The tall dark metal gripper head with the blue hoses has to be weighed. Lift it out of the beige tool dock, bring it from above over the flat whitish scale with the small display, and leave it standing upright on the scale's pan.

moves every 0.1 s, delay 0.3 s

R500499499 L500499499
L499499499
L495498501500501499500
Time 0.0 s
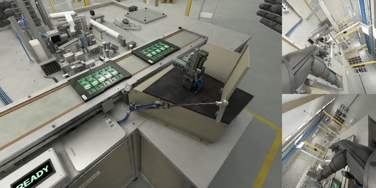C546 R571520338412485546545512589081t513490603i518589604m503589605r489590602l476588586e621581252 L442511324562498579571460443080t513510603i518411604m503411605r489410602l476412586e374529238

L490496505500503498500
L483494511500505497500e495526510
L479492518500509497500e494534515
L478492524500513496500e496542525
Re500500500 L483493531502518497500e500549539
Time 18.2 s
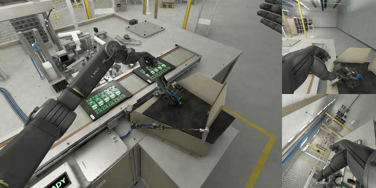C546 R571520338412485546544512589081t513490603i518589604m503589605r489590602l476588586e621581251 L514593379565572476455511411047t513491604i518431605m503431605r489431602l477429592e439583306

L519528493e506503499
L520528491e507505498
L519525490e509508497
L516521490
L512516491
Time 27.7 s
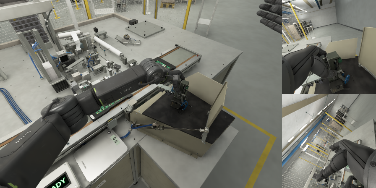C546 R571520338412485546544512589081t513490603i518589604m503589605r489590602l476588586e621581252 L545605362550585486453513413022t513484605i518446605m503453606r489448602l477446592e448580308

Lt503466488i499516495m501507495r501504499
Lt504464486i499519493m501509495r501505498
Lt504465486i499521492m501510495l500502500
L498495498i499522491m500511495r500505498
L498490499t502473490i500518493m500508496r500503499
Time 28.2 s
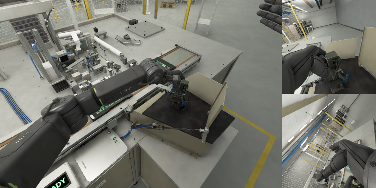C546 R571520338412485546544512589081t513490603i518589604m503589605r489590602l476588586e621581252 L545605362550585486453513413017t513480604i518446605m504454605r490449602l477446592e447581308

L498482499t502475492i501517494r500501500
L499473499t503471489i500519493r500501500l500502500
L498469497t504468487i499520492m501509496r500502499
L497469497t504464484i499522491m501509495r500503499
L497477497l500503499
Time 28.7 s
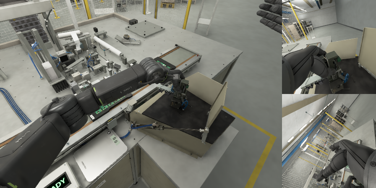C546 R571521338412485546544512589081t513490603i518589604m503589605r489590602l476588586e621581251 L545603362550586486453513412017t512480605i518446606m503455605r490450602l477447592e447579308

Lm500509495
hold
hold
hold
hold
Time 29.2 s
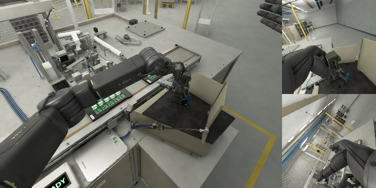C546 R571520337412485546544512589081t513490603i518589604m503589605r489590602l476588586e621581251 L545595362550586486454513412016t513480605i516446606m504456605r490451602l477449591e447575310

hold
Li501523490m500508496l501501500
L497496496
hold
Li494519492m501507496l501502500
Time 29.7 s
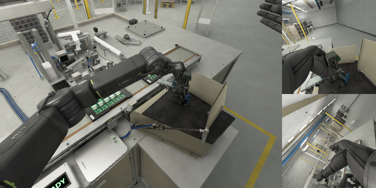C546 R571520337412485546544512589081t513490603i518589604m503589605r489590602l476588586e621581251 L545595362550585486453513412016t513480605i515446606m504456605r490452601l477449591e447575309

hold
Lt508462484m502506497r500502500l502503499
hold
Li496520491m501506497
L494495497
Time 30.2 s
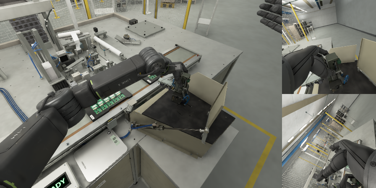C546 R571520337412485546544512589081t513490603i518589604m503589605r489590602l476588586e621581251 L544595361550585486454513412017t510482605i521448605m502456605r490451602l477448592e446576309

L487494494501499500500r500503499l500501500
L477493491501497500500
L467492488500496500500
L461491486500495500500e467508493
L459490485500494500500t508463484i496521490l501502499e466508491
